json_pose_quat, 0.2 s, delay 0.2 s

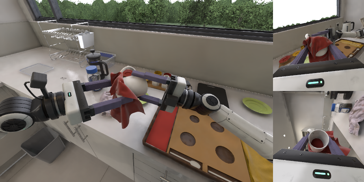R 481 -12 237, 33 94 13, -3 15 -99, 78. L 444 28 243, 47 -87 -13, -88 -47 -4, 88. Base. Head -3 39. Camera 156 -4 468, 78 -4 -63, -5 -100 0
{"right": {"position": [0.481, -0.012, 0.237], "rotation": [0.746, -0.645, 0.136, -0.097], "gripper": 0.078}, "left": {"position": [0.444, 0.028, 0.243], "rotation": [0.326, 0.637, -0.400, 0.572], "gripper": 0.088}, "base": [0.000, 0.000, 0.000], "head": [-0.053, 0.680]}

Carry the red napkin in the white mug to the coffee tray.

{"right": {"position": [0.481, -0.012, 0.238], "rotation": [0.747, -0.644, 0.137, -0.096], "gripper": 0.069}, "left": {"position": [0.437, 0.038, 0.245], "rotation": [0.327, 0.637, -0.401, 0.572]}}
